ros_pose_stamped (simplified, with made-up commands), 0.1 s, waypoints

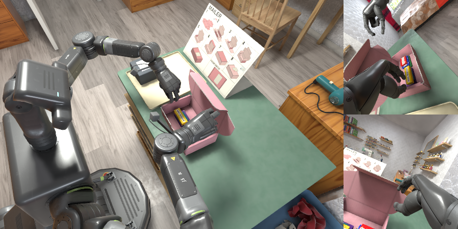R 541 -103 240, 58 29 -76, 81 -7 59, 34, tips 15 22 124, 24 71 125, 6 71 125, -10 40 66, -22 39 60. L 526 124 118, 14 -12 -98, -13 98 -14, 11, tips 15 -32 124, 24 -58 125, 4 -59 124, -10 -43 56, -22 -42 51. Base. Camera 241 -388 876, 27 48 -84, 87 -49 0
right_pose: {position: {x: 0.5411, y: -0.1025, z: 0.2404}, orientation: {x: 0.656, y: 0.672, z: 0.324, w: 0.115}}
right_gripper: {position: 0.0338}
right_thumb: {thumb_x: 0.0147, thumb_y: 0.0223, thumb_z: 0.1242}
right_index: {index_x: 0.0236, index_y: 0.0710, index_z: 0.1253}
right_middle: {middle_x: 0.0063, middle_y: 0.0713, middle_z: 0.1253}
right_ring: {ring_x: -0.0102, ring_y: 0.0400, ring_z: 0.0662}
right_little: {little_x: -0.0217, little_y: 0.0386, little_z: 0.0598}
left_pose: {position: {x: 0.5262, y: 0.1240, z: 0.1178}, orientation: {x: -0.071, y: 0.993, z: -0.064, w: 0.063}}
left_gripper: {position: 0.0110}
left_thumb: {thumb_x: 0.0150, thumb_y: -0.0324, thumb_z: 0.1238}
left_index: {index_x: 0.0242, index_y: -0.0579, index_z: 0.1255}
left_middle: {middle_x: 0.0038, middle_y: -0.0589, middle_z: 0.1245}
left_ring: {ring_x: -0.0101, ring_y: -0.0433, ring_z: 0.0559}
left_little: {little_x: -0.0219, little_y: -0.0415, little_z: 0.0511}
base: {forward: 0.0000, left: 0.0000, turn_left: 0.000}

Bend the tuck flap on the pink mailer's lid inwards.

right_pose: {position: {x: 0.5486, y: -0.1511, z: 0.2347}, orientation: {x: 0.651, y: 0.688, z: 0.319, w: -0.026}}
right_gripper: {position: 0.0342}
right_thumb: {thumb_x: 0.0148, thumb_y: 0.0227, thumb_z: 0.1249}
right_index: {index_x: 0.0236, index_y: 0.0714, index_z: 0.1254}
right_middle: {middle_x: 0.0063, middle_y: 0.0719, middle_z: 0.1253}
right_ring: {ring_x: -0.0103, ring_y: 0.0402, ring_z: 0.0655}
right_little: {little_x: -0.0215, little_y: 0.0386, little_z: 0.0598}
left_pose: {position: {x: 0.5251, y: 0.1404, z: 0.1299}, orientation: {x: -0.217, y: 0.970, z: -0.103, w: -0.030}}
left_gripper: {position: 0.0353}
left_thumb: {thumb_x: 0.0149, thumb_y: -0.0210, thumb_z: 0.1243}
left_index: {index_x: 0.0240, index_y: -0.0712, index_z: 0.1256}
left_middle: {middle_x: 0.0054, middle_y: -0.0726, middle_z: 0.1251}
left_ring: {ring_x: -0.0100, ring_y: -0.0416, ring_z: 0.0612}
left_little: {little_x: -0.0214, little_y: -0.0388, little_z: 0.0553}
base: {forward: 0.0001, left: -0.0003, turn_left: 0.000}
